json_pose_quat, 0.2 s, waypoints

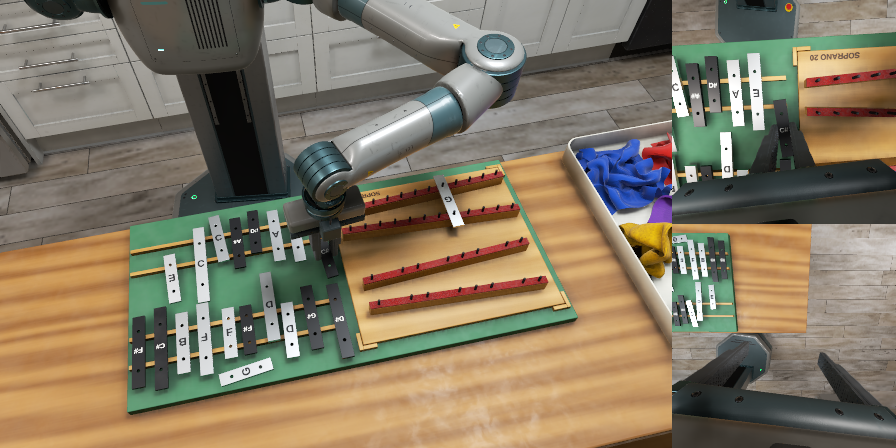R 480 -364 1141, 0 0 -100, 0 -100 0, 128. L 540 245 852, -10 -3 -99, -24 97 -1, 21. Base. Camera 1095 259 1727, -57 1 -82, 6 100 -3
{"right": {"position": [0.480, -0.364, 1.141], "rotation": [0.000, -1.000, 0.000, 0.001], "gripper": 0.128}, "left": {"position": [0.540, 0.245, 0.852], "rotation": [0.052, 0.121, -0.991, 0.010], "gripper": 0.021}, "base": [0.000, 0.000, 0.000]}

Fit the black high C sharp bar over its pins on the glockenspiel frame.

{"right": {"rotation": [0.000, -1.000, 0.000, 0.000]}, "left": {"position": [0.544, 0.248, 0.892], "rotation": [0.048, 0.231, -0.972, 0.011], "gripper": 0.000}}
